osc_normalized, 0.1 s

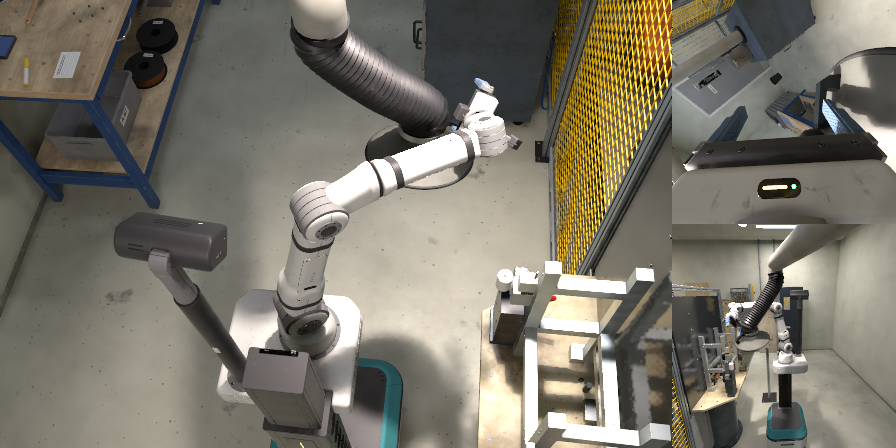R 479 -366 687, 80 17 -57, -59 37 -72, 110. Camera -544 -319 1944, 48 15 -87, 13 -99 -10

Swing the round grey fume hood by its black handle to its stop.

[0.057, -0.037, 0.002, -0.018, -0.022, 0.030, -1.00]
